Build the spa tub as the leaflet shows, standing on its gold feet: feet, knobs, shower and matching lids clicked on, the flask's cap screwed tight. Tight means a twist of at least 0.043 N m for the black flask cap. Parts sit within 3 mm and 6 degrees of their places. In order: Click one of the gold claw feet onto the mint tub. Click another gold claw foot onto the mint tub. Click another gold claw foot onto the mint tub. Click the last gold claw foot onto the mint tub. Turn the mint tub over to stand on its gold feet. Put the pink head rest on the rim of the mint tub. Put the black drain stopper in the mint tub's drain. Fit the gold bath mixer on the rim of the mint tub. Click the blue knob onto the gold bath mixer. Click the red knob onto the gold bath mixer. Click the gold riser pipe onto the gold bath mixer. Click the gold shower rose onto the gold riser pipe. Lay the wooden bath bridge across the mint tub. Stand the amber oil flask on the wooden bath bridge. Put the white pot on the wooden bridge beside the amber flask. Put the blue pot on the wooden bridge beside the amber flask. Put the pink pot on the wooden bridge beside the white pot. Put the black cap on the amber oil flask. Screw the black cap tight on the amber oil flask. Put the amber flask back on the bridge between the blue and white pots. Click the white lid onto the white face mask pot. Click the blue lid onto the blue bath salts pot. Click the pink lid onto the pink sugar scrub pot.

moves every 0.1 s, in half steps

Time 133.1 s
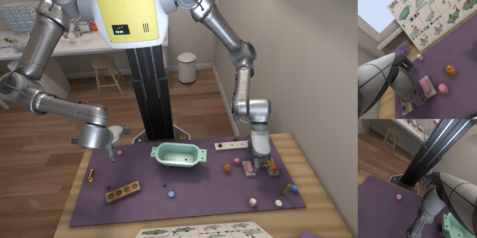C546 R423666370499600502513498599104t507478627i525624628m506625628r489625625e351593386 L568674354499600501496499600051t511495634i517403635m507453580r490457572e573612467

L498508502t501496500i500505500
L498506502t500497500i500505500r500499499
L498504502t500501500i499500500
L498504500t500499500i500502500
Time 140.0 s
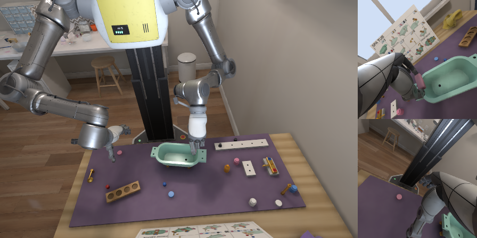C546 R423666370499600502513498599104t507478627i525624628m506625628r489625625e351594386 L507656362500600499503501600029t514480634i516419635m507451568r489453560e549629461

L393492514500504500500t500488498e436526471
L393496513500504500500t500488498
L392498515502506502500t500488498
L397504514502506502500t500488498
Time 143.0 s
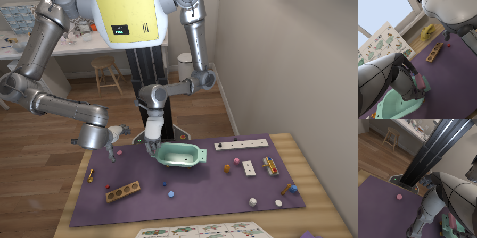C546 R423666370499600502513498599104t507478627i525624628m506625628r489625625e351594386 L464663367500600501511500599029t514480634i516419635m507451568r489453560e524637455

L498508500t499488498
L500506500t499488498
L502502500498500500500t499488498
L502500500t499488498
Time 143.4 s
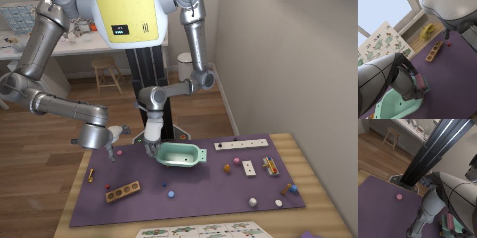C546 R423666370499600502513498599104t507478627i525624628m506625628r489625625e351594386 L464664367500600500511500599029t514480634i516419635m507451568r489453560e523637455

L502500502t499488498
L500500504t499488498
L500500504t499488498
L498500504t499489498
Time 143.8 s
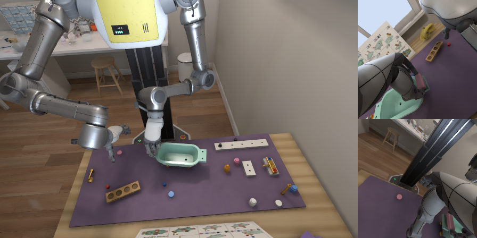C546 R423666370499600502513498599104t507478627i525624628m506625628r489625625e351594386 L464665367500600500511500599029t514480634i516419635m507451568r489453560e524637456

L500500502t499489498
L500500500t499488498
L502500500t499488498
Lt499488498
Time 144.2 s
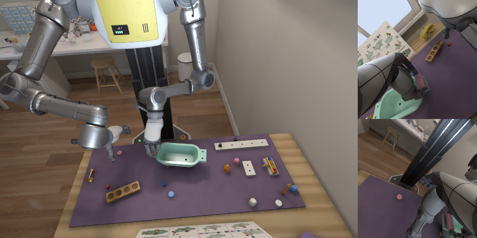C546 R423666370499600502513498599104t507478627i525624628m506625628r489625625e351594386 L464665367500600500511500599029t513480634i516419635m507451568r489453560e523637455

Lt499488498
Lt499488498
Lt499488498i502512498
Lt499488498
Lt499488498
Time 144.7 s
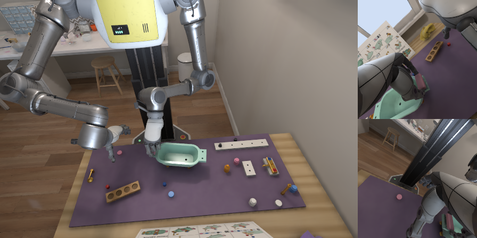C546 R423666370499600502513498599104t507478627i525624628m506625628r489625625e351594386 L464665367500600500511500599029t514480634i517419635m507451568r489453560e523637456

L500502502t499488498
L500506502t499488498
L500506502t499488498
L502504502t499488498
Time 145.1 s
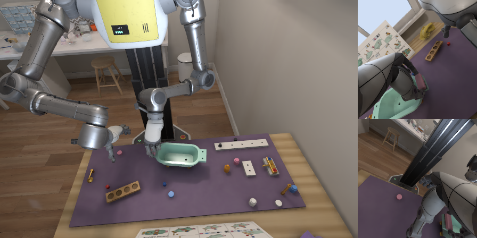C546 R423666370499600502513498599104t507478627i525624628m506625628r489625625e351594386 L464666367500600500511500599029t514480634i517419635m507451568r489453560e523637456

L502502502t499488498
Lt499488498
L500500502t499488498
Lt499488498
Lt499488498
Lt499488498
Lt499491499i500509499
Lt500497500i500503500
Lt500501500i500499500
hold
Lt500501500i500499500
Lt500501500
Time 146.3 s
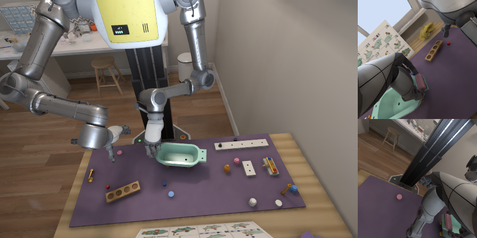C546 R423666370499600502513498599104t507478627i525624628m506625628r489625625e351594386 L464667367500600500511500599032t513483634i517417635m507451568r489453560e523637456

Lt499503500i500497500
Lt499506500i500493500m500501504r500501503
Lt499506500i500493500m500501506r500501505
Lm500500506r500501506
Lm500500507r500501506
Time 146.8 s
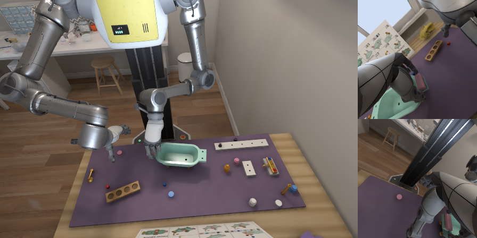C546 R423666370499600502513498599104t507478627i525624628m506625628r489625625e351594386 L464667367500600500511500599041t512489634i517410636m507452573r489455565e523637456

Lm500500506r500501505
Lm500501505r500502504
Lr500501503
hold
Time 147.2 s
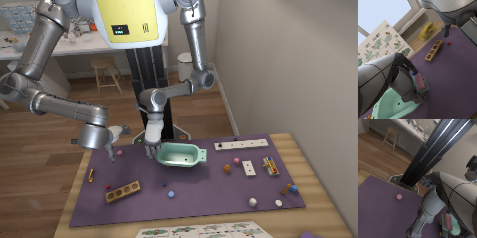C546 R423666370499600502513498599104t507478627i525624628m506625628r489625625e351594386 L464667367500600500511500599042t512489634i517410635m507453580r489456571e523637456

hold
hold
L500492502
L500484504
L500476502
